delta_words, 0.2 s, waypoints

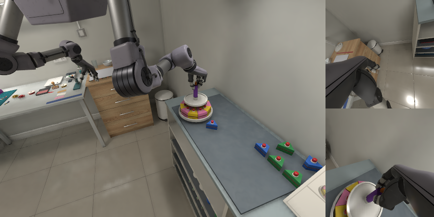R 132 410 748, -1 100 0, 79 1 61, 15, tips 15 32 124, 22 62 125, 5 62 125, -12 41 57, -28 39 51. L -533 392 937, -19 94 -28, -48 -34 -81, 96, tips 15 12 123, 26 -105 124, 5 -106 125, -16 -106 122, -40 -102 103. Base. Camera 604, -6 58 81, 99 11 0

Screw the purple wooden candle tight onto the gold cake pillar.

R right 0 tipnear 1 cw 52 tipright 1 close 14t502517495i499492497m500491496r500501499l500501500 L right 1 down 1 tipaway 0 B500500500
